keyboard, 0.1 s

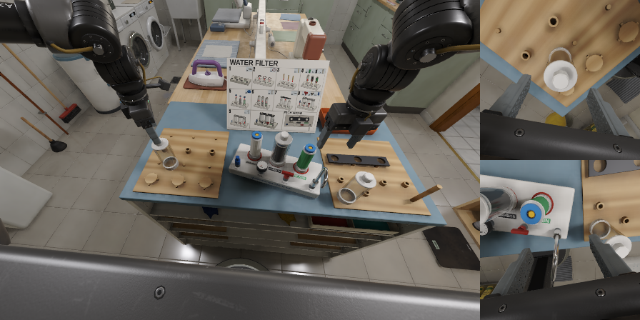R 271 364 328, 0 100 0, 100 0 2, 77. L -279 396 409, 0 100 0, 42 0 -91, 77. Camera 1467, 0 80 60, 100 0 0

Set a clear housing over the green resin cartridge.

R> d11 f1 s6 q8
